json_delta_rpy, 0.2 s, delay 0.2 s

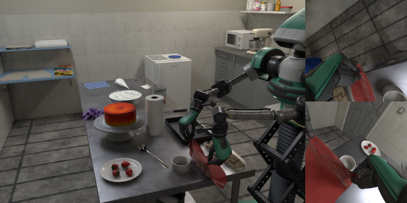R 588 -50 968, -3 17 -98, 98 21 0, 0, tips 15 39 125, 20 52 126, 4 51 127, -13 47 122, -28 49 109. L 600 164 967, 7 -56 -82, 18 -80 57, 0, tips 16 -42 125, 22 -51 126, 3 -48 125, -13 -47 121, -27 -49 109. Base. Camera 1152 1011 1594, -31 -89 -34, -94 33 -1

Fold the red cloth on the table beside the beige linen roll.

{"right": {"position": {"x": -4.4, "y": -0.1, "z": -3.6}, "rotation": {"roll": -0.5, "pitch": -1.1, "yaw": -0.1}}, "left": {"position": {"x": -1.1, "y": -0.1, "z": -3.4}}}
